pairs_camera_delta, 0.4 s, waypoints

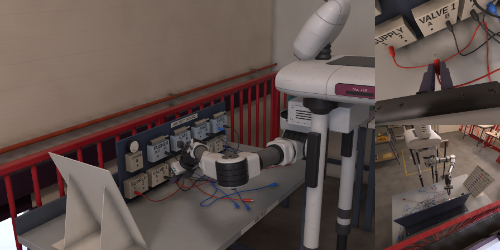R -50 225 1771, -39 62 69, 75 -22 62, 12. Base. Camera 824, -4 -96 -29

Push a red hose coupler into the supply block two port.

position x=-78 y=+35 z=-4 rotation rx=-0.1 ry=-10.5 rz=-2.8 grip=-11 | base forward=+0 left=+1 turn_left=+0.0
